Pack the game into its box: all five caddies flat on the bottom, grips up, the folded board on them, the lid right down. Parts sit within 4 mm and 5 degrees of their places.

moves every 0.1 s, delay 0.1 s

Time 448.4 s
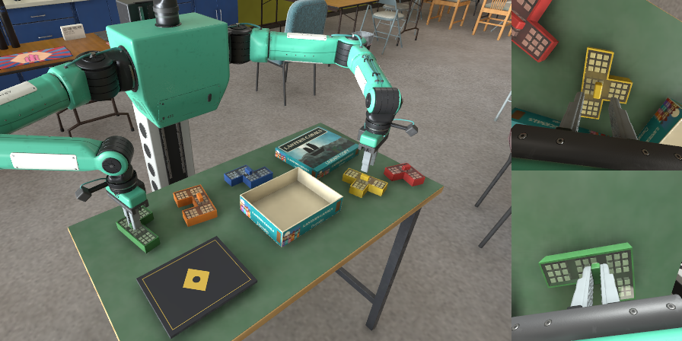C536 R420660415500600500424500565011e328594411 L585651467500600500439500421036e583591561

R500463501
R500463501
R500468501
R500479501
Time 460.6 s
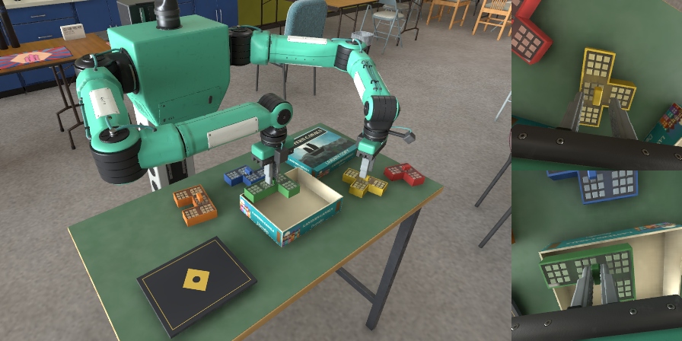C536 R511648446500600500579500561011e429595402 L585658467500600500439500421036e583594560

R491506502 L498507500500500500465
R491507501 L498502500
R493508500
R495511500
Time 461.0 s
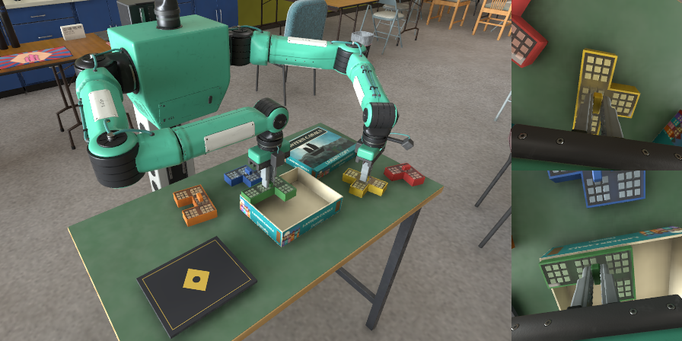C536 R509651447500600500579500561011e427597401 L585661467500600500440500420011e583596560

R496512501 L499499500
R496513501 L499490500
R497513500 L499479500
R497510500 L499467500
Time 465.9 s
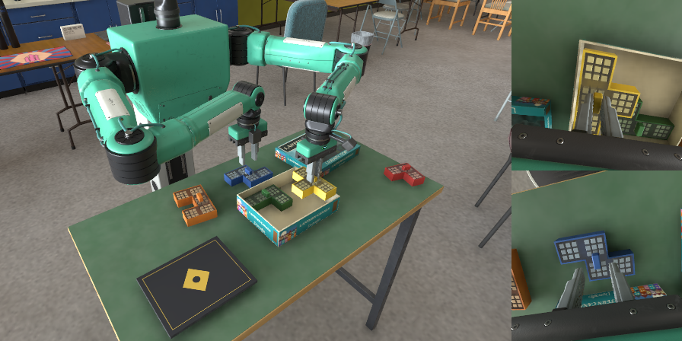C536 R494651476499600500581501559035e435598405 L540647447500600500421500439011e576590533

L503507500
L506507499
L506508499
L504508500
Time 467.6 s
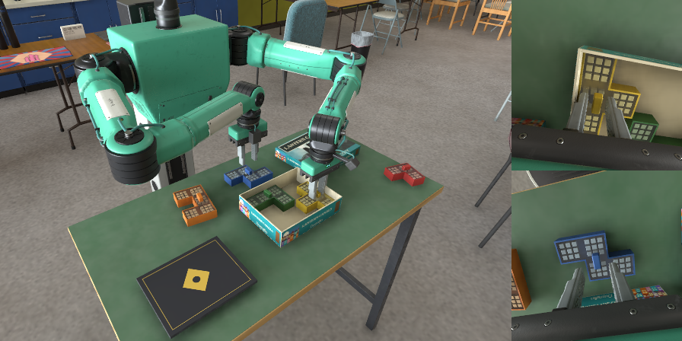C536 R494651476499600500581501559035e435598405 L544661446500600500421500439025e576597534

hold
R499500501 L499496500
R499508500 L499487500e500493499
R498517500 L500476500e500487498
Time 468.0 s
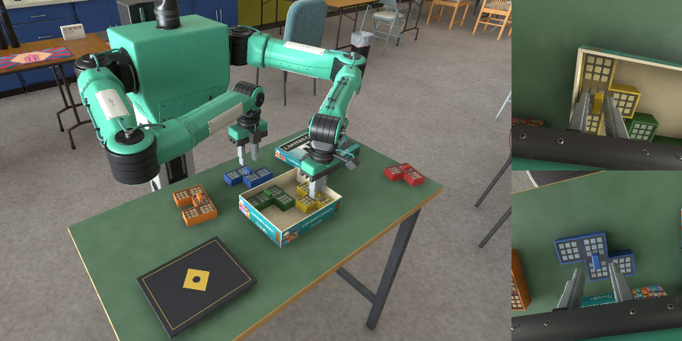C536 R494651476499600500581501559035e435598405 L544660446500600500421500439021e576597534

R497521500 L500463500e501481500
R498519500500501499490 L503456502500502500504
R499514501 L518464509500513500500
R499508500500500500474 L534479517500524500500
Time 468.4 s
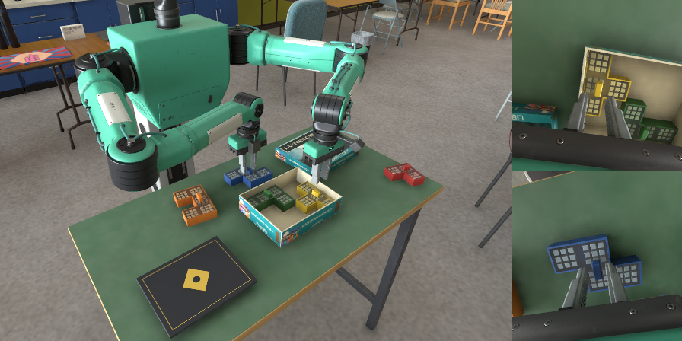C536 R494660475500600500581500558025e434602405 L546645447500600500419499441025e577590534

R500503501 L544492521500530500500
R500499500 L546497522500533500500e508498529
R499491500 L547499522500534500500
R498480500 L548498521500534499503
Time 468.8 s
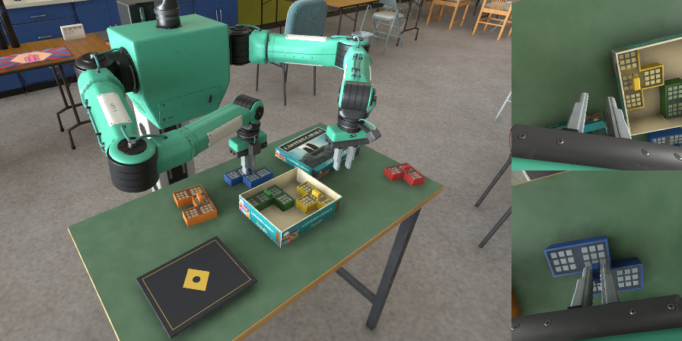C536 R494661475499600500581500558011e434603405 L564642456499600500402499482025e580588546

R498468501 L548498521500534499500
R499463501 L548499521500535499500
R499466500e502489500 L548499521500535499500e502499517
R499473500e501484499 L548499520500534499504e503499514
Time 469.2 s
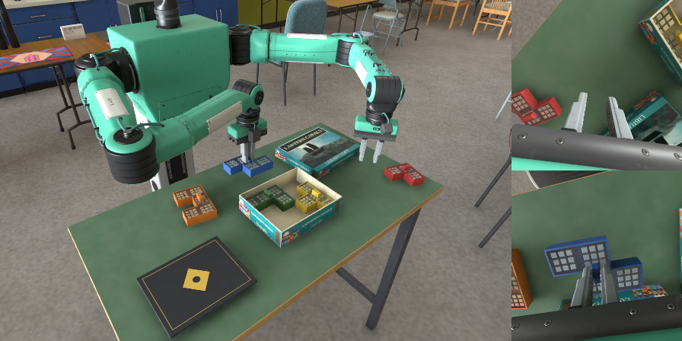C536 R494648476500600500581500558011e434597405 L585642465499600500405499532028e583589557

R499485499 L547498519500534500500e501499512
R499494500 L547498520500534500500e501499508
L547499521500535499500e501501506
L545501522500534499503e500502505
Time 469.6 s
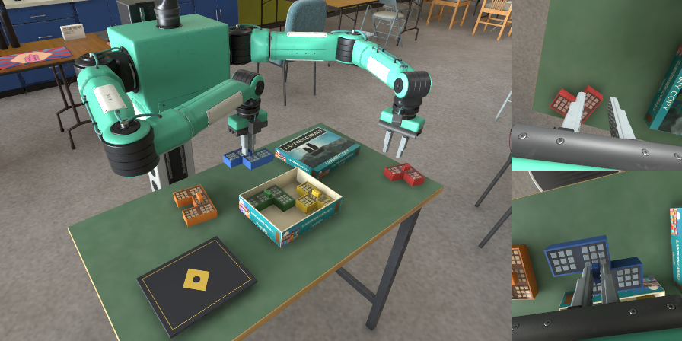C536 R494643476499600500581500558011e435593405 L606641473499600500432499573032e583588563

L539508519500529499500e501504503
L531515514500523499500
L517520508500514499500
L505520502
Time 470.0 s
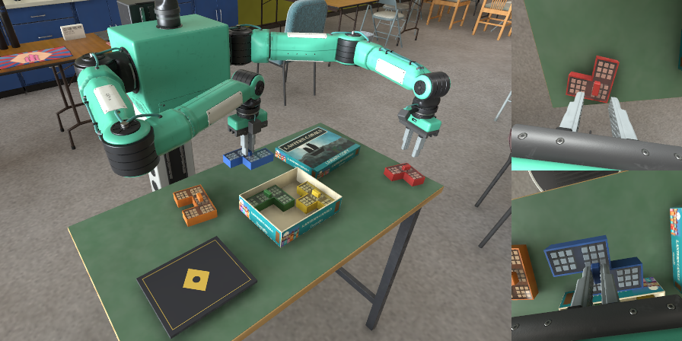C536 R494643476499600500581500558011e435593405 L622646480499600500465499594035e583589565

L499512500
L498503500
hold
hold
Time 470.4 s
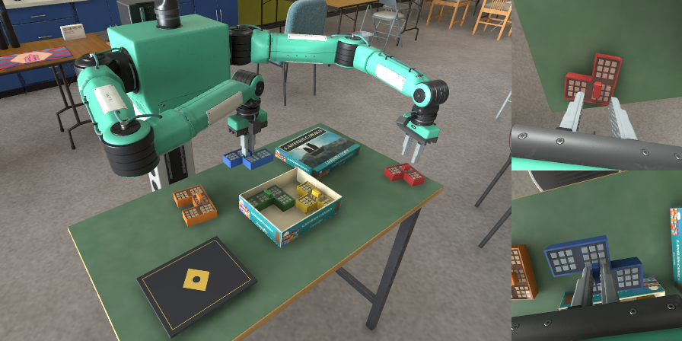C536 R494643476499600500581500558011e435593405 L622651481500600500467500594035e583592565

hold
hold
L498498500
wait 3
R506499490
R515498480
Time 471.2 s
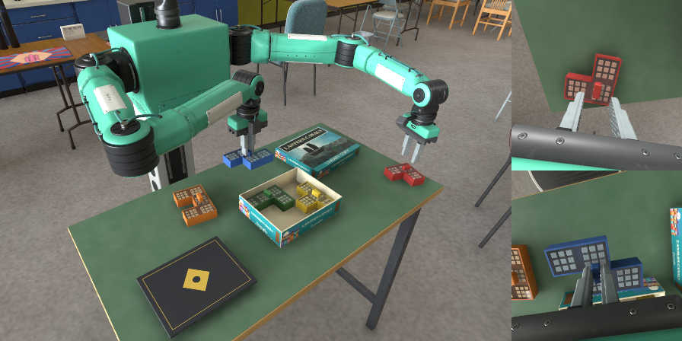C536 R494643476499600500581500558011e435593405 L622651480500600500467500594035e583592565

R524498469
R529497462500499499500
R533497457
R535497455500499499500
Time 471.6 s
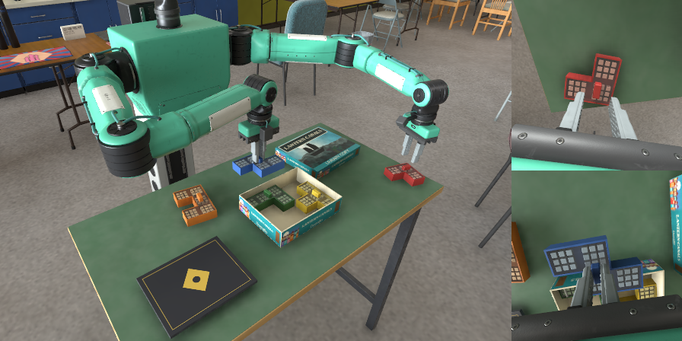C536 R504642464499600501581500559011e433592404 L622651480500600500467500594035e583592565

R534498456
R533499457499499499500
R532499457
R530499458499499500500
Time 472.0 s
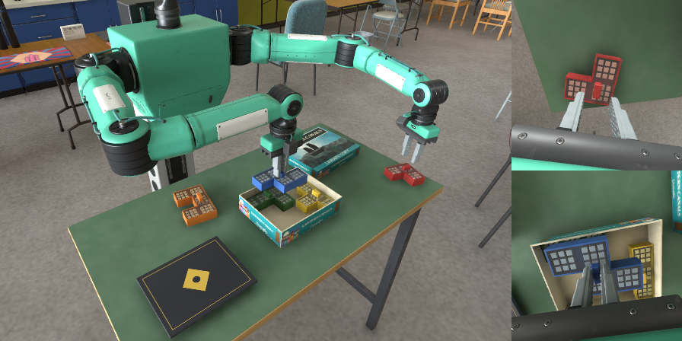C536 R519642445499600501580500560011e435592405 L622651480500600500467500594035e583592566

R522502468
R514505480
R506504491
R501501497500500499500
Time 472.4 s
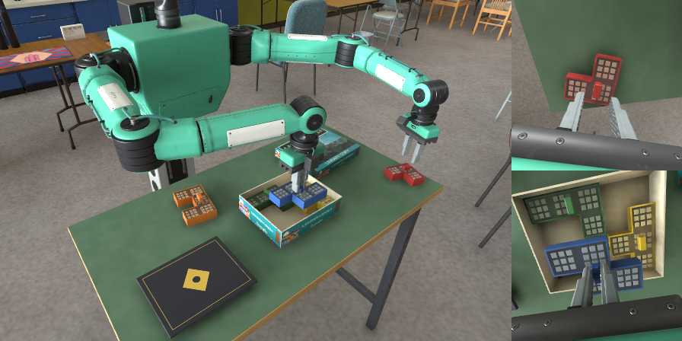C536 R529643431499600500579501561011e439592407 L622651480500600500467500594035e583592566

hold
hold
R498503501 L499509500
R499508501 L499519500
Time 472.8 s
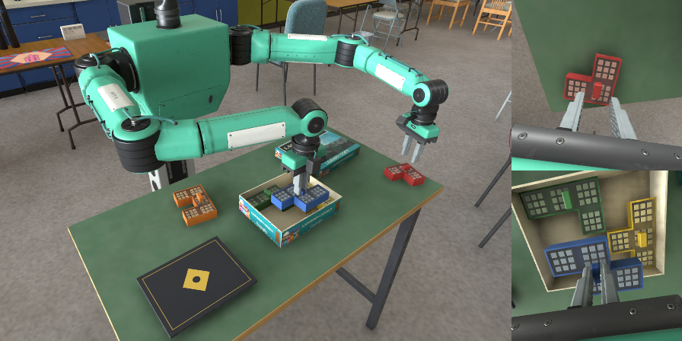C536 R529644430500600500579500561011e439592407 L622651480500600500467500594035e583592566

R499510501 L498522500
R499509500 L499518500500501500490
R500507498 L498513501
R502506496 L498508501500500500473
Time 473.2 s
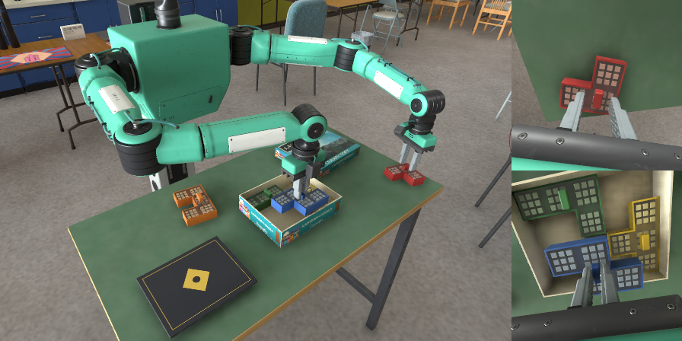C536 R530648431500600500579500561011e439594407 L622659480500600500467500594027e583595565

R502507497
R501509498
R500512498
R501513498 L499499500
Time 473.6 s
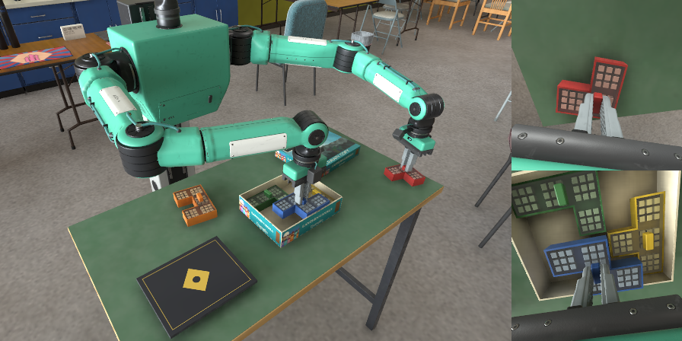C536 R531652429500600500579500561011e440596408 L622661480499600500467499594011e583596565

R503513500 L499490500e500494497
R506513503 L499478500
R504510504 L498465500
R500506502 L498460501
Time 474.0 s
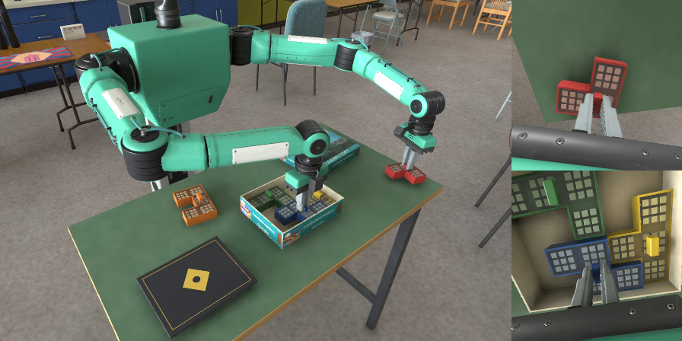C536 R532658429499600500579500561011e441599409 L623658480499600500467500594011e583594565

R498502500 L498463500
L498471500
L498483500
hold
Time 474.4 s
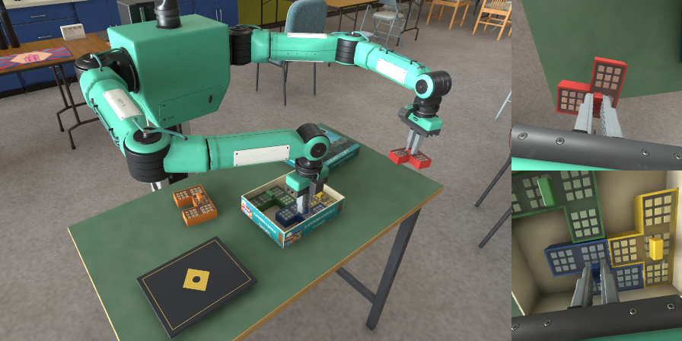C536 R533660430500600500579500561011e442600410 L622644480499600500467500594011e583589566

hold
hold
hold
R499500500500500500514
R499500500500500500510
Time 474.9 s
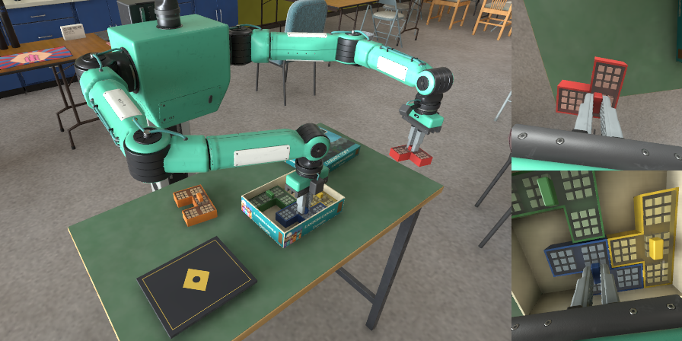C536 R533660430500600500579500561011e442600410 L622642480499600500467499594011e583589565

hold
hold
R498497501 L496498500500499500500
R498486501 L487499498500494500500
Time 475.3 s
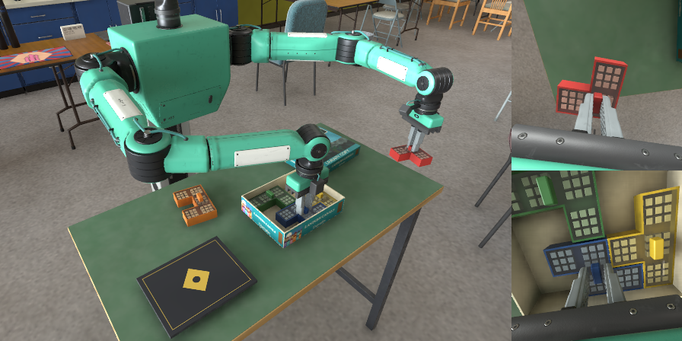C536 R533660430499600500579500561021e442600410 L622642480499600500467499594011e583589565

R497474501 L476499495500487499500e501499501
R491464502 L463499491500480499500e501498500
R482463503500501500503 L453498488500475500500e500499498
R467474506500502500500 L448498487500472501500e501502495
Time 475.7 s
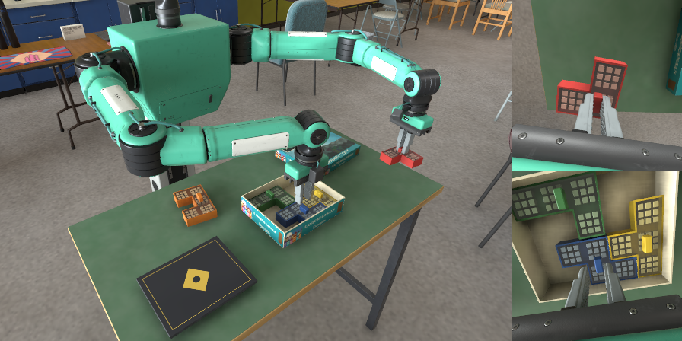C536 R531649430500600500580500561021e441595408 L611643477500600500447500585011e583588567

R453490510500503500500 L448498486500471501500e500502492
R445499511500504500500 L449499487500471500500e499502490
R443500512501504500504 L449499487500471500500e498499488
R442500513501504500500 L448499488500471501500
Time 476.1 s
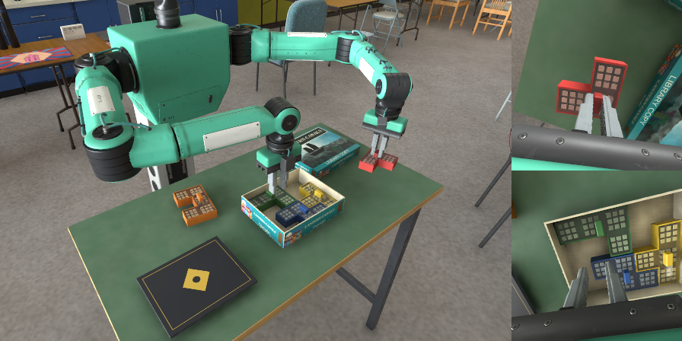C536 R512645434500600500582500557028e427593401 L590643472501600500417500556011e583588565

R442499512500504501500 L446498487500470501500
R442499511500504501500 L447499488500470500500
R443499511501504501505 L448499487500471500500
R443499510501504501500 L449499487500471501500e497501475
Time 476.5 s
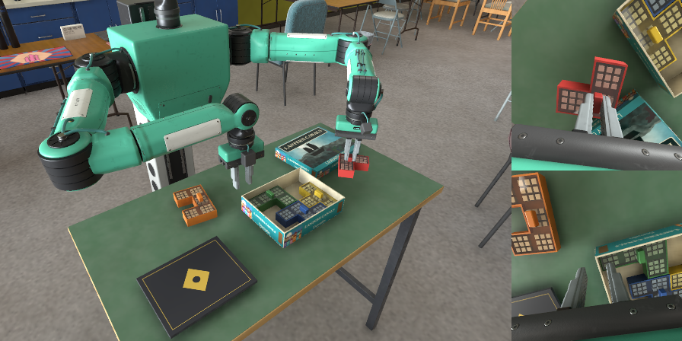C536 R488644438500600500586500552033e408594395 L568643466500600500401500516011e583589559

R444500509500504501500 L448498487500471501500e495499473
R445502510500504501500 L449498488500470500500e494497472
R449506511501503501500 L449498489500470500500
R467513508 L450499489500471500500
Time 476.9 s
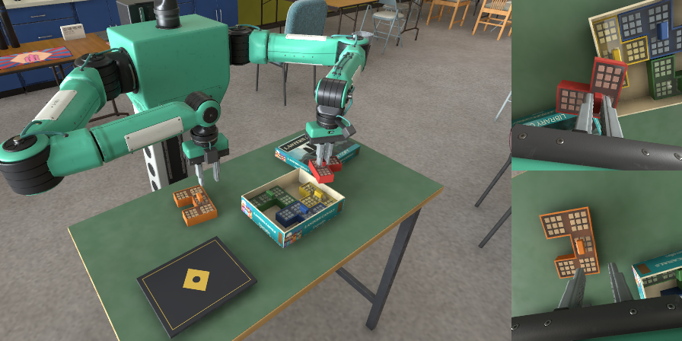C536 R465645442500600500588500547033e389594392 L546642460500600500404500473011e581588548

R486518503500501500505 L453501489500474500500
R497514501 L464504491500480501500
R499506501500500501497 L476506495500486501500
L488504499499493500500
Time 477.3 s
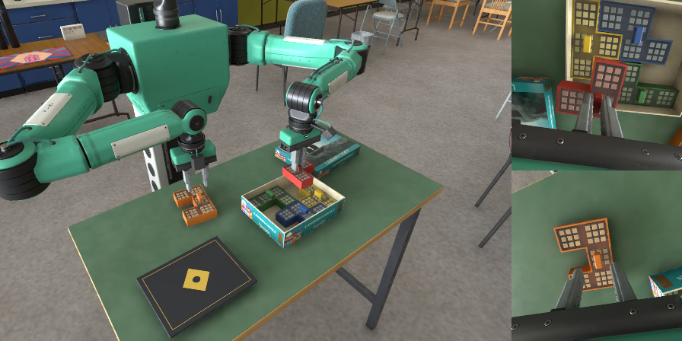C536 R459651443500600500589500546038e381598393 L529644456500600501418500443011e577589536

R500499502500500500500
hold
hold
hold
hold
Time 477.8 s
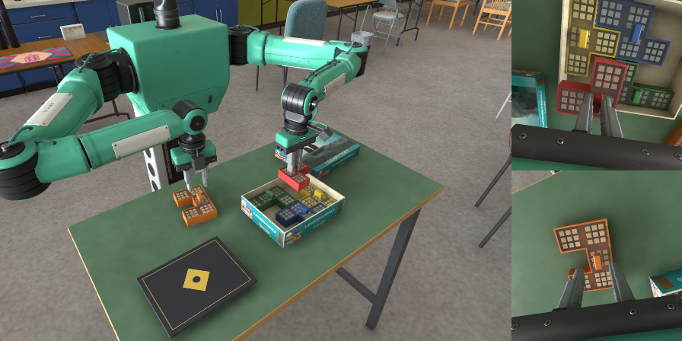C536 R459651443500600500589500546035e381598393 L527645456500600500420500440011e577590534

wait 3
R500499501 L500499502
L501499502500499500500
hold
R500499501
hold
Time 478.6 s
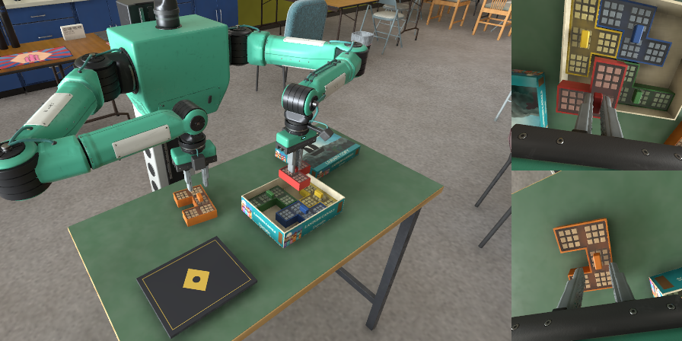C536 R459651443500600500589500546035e382598393 L528645456500600500421500439011e577590535

R500501501 L499500500
R500509502e501502500 L499504500
R501518502 L499508500
R501521501 L499510501
R500519500500500500490 L499510502
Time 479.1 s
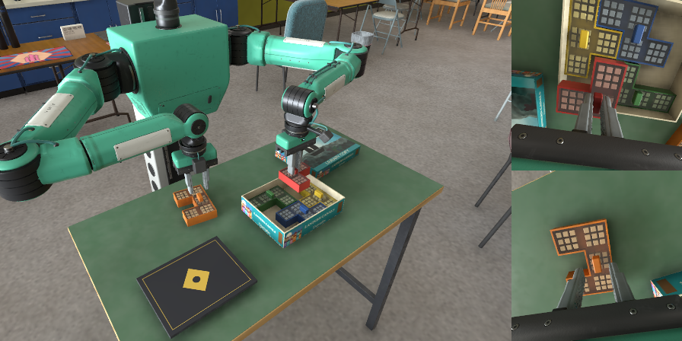C536 R459655444500600500589500546035e382599393 L528647456500600500421500439011e577591534

R499513500 L500508505
R499508501500500500468 L501507508
R500503501 L501507509
L500508507
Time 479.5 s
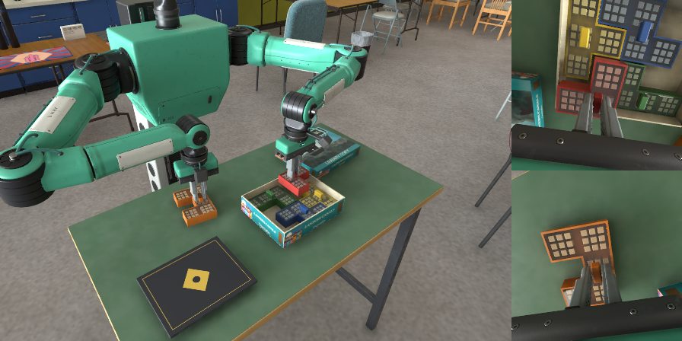C536 R459661443499600500589500546012e382602393 L528651457500600500421500439011e577593536

L499511505e500503501
R500500502 L500513504
R500491502 L500514504
R500480502 L500514503
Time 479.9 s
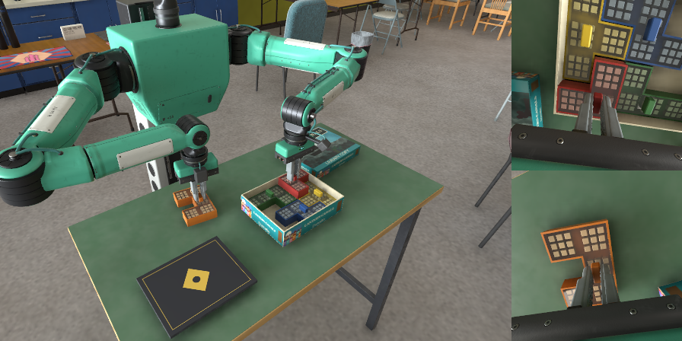C536 R459661443499600500589500546011e382602393 L528655459500600500421500439011e578594537

R499468501 L500510502
R499462501 L500507502
R499464501 L499504502
R499472501
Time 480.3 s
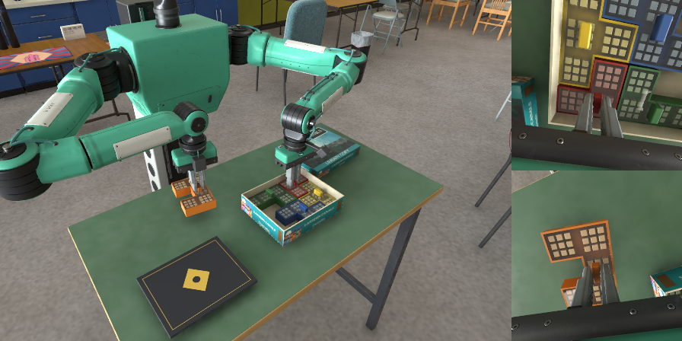C536 R459650444500600500589500546011e382597392 L528660459500600500421500439011e578597538

R499484501
hold
hold
hold
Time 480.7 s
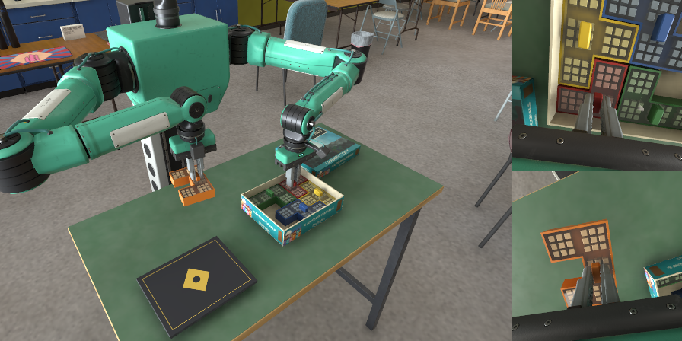C536 R459642444500600500589500546011e382593392 L528660459500600499421500439011e578597538

L500500501501500500515
L500500501501500500510
hold
L499500501
R502498500500495500500 L499493501
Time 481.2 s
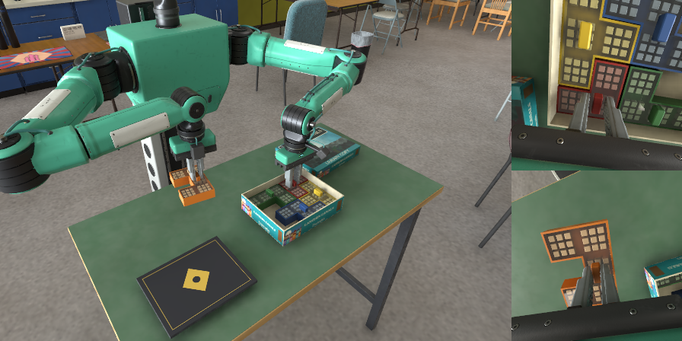C536 R459642444500600500589500546011e382593392 L528661459500600500421500439021e578597537

R507498499500487500500 L500482501
R513499497500477500500e510498499 L499469501499501500500
R518499495500469500500e514497499 L497459503500503500504
R520499494500465499500 L487461510500510500512e500480498
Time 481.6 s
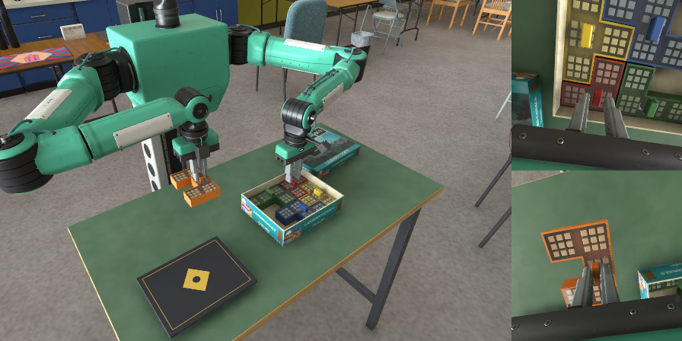C536 R462642443499600501579500561011e385593392 L528654459500600500420500439021e578594538

R519498494500463499500 L471476520500520500500e499488497
R519497493499462499500 L460489527500527500511e498493495
R520499493499462500500 L456496530500530500500
R521499493500463500500 L456496529500530500511
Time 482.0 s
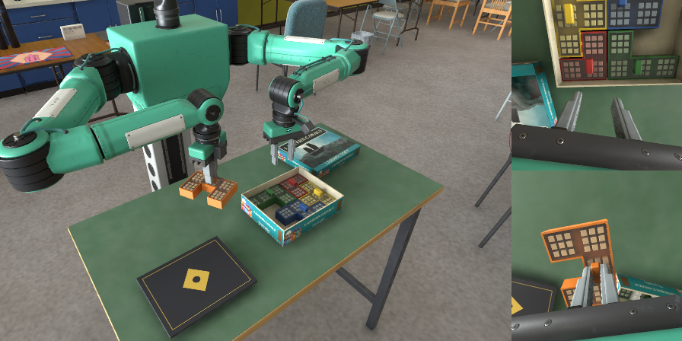C536 R470642440500600500537500593011e391592392 L518643466500600500408500461044e578588537

R521499493500463500500 L457495528501529501500
R520499493500462499500 L462495524501525501505
R520498493500462499500 L471496518500520500500
R520498493500462500500 L482498512500512500500
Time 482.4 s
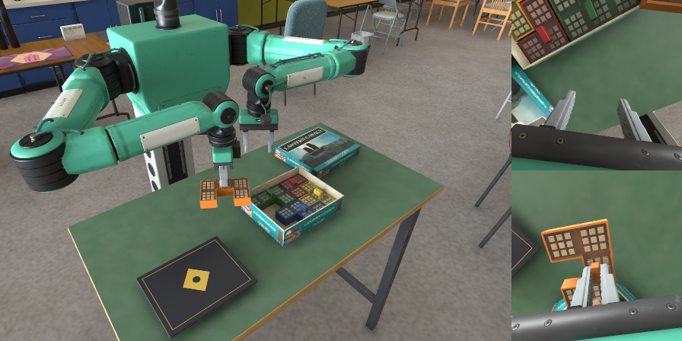C536 R480642436499600500482500598011e398593393 L500641477500600500400500502060e575588531

R520499493499462500500 L492499506500505500500
R521499493499462499500 L498499502
R521499493500463499500e516496503
R520498493500463500500
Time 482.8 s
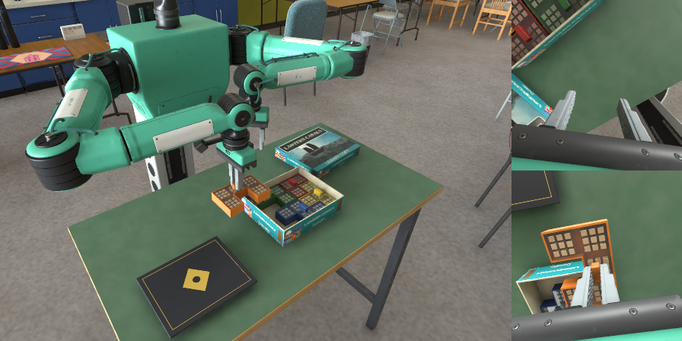C536 R488642433500600500433500574011e405593394 L496641480500600500401500513060e574587529

R520498493500462500500
R521498493500462500500
R521499493500462499500
R520499494500462499500
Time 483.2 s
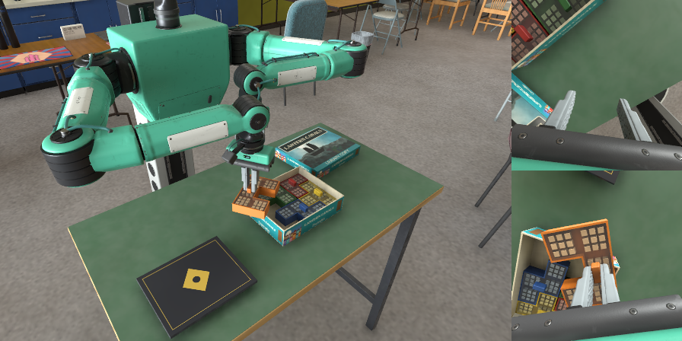C536 R498642430499600500404499528011e412591395 L496641480500600500401500513060e574587529

R520500494500462500500
R520500494499463500500
R519500493499463499500
R516501494500468499500
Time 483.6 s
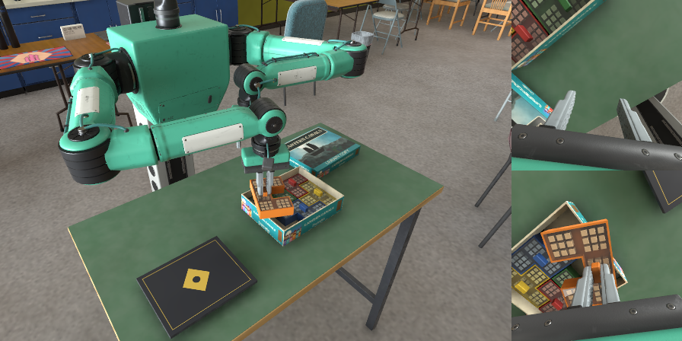C536 R507642427499600500404499473011e419591397 L496641480500600500401500513060e574587529

R512503495500475500500
R508504498500485500500
R503502499500493500500
hold
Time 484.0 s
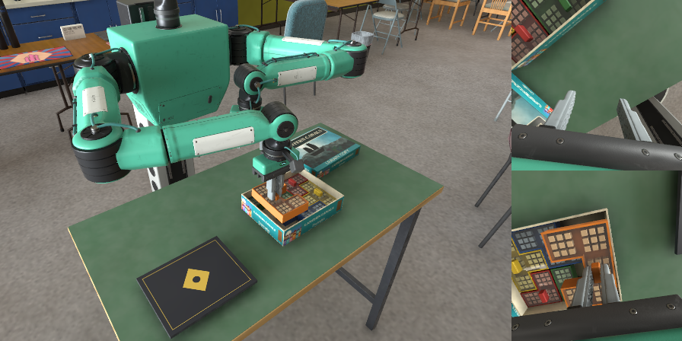C536 R513644424500600500420500440011e423592399 L496641480500600500401500513060e574587529

hold
hold
hold
R500504501
R500509500
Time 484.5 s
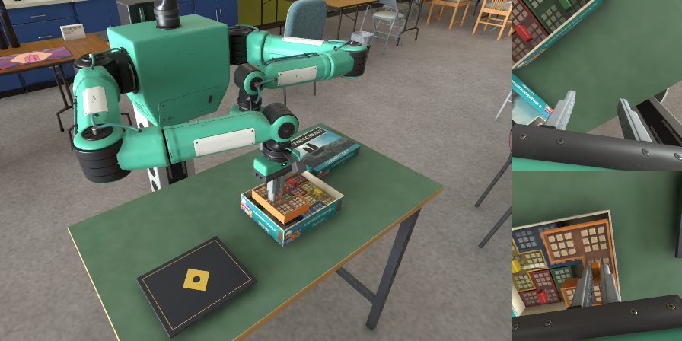C536 R513644424500600500421500439011e423592399 L496641480500600500401500513060e574587529

R500510500
R500508499
R499507496
R498507493
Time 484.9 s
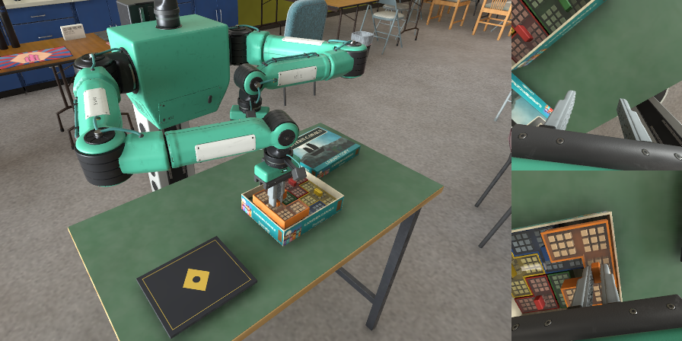C536 R513649424500600500421500439011e423594399 L496641480500600500401500513060e574587529

R498508493
R499509496
R499511497
R499512497
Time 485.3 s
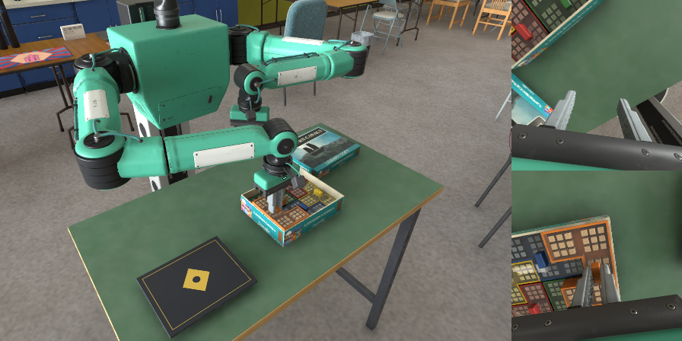C536 R513653421500600501421500438011e422596399 L496641480500600500401500513060e574587529

R499513497
R499514497
R499511499
R499507500
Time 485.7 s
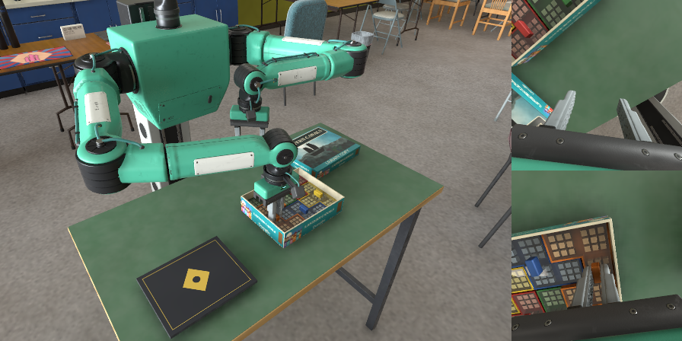C536 R513659420500600501421500438011e422599399 L496641480500600500401500513060e574587529

R499503500
hold
R499501500500501500500
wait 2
R499501500500501500514
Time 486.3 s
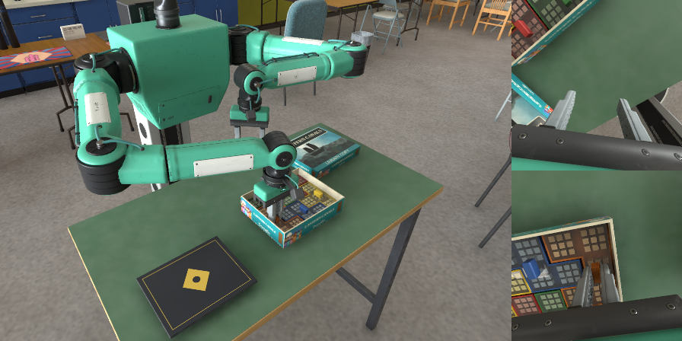C536 R513660420500600500421500439011e422600399 L496641480500600500401500513060e574587529

R499501500500501500510
hold
R499499501500500500500
R499497501
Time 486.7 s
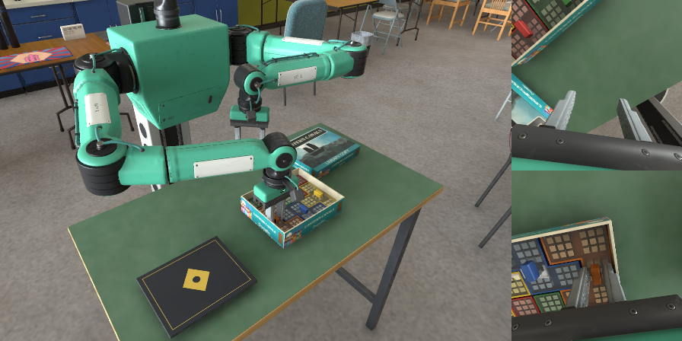C536 R513660420500600500421500439021e422600399 L496641480500600500401500513060e574587529

R499487501
R498475499
R496463495500501500504
R492459490500503500506 L498499499
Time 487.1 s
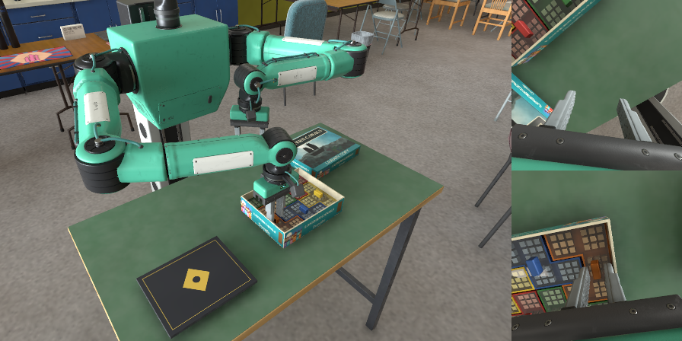C536 R513656420500600500421500439021e422598399 L496641480500600500401500513060e574587529

R482471476500508500500 L495500489
R472488463500512500505 L492501477
R467498455500513500500 L488503462
R467500456500513500504 L485504453e479501465
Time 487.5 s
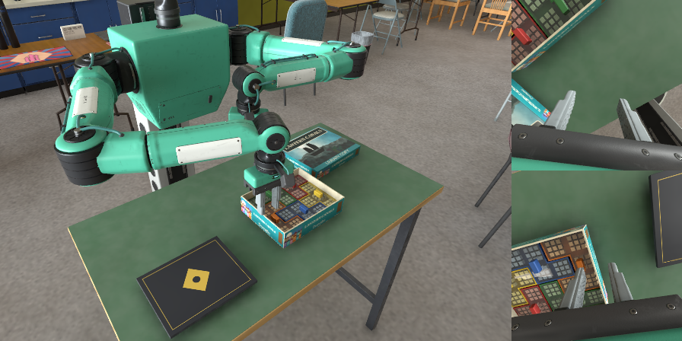C536 R506644410500600500415500448032e413592396 L494641476500600500401500513060e572588525

R467500456500513500500 L484503449500500500500e477500464
R468499456500513500505 L485502448e475500465
R469498457500513500500 L485502448
R469498458500513500505 L485503448
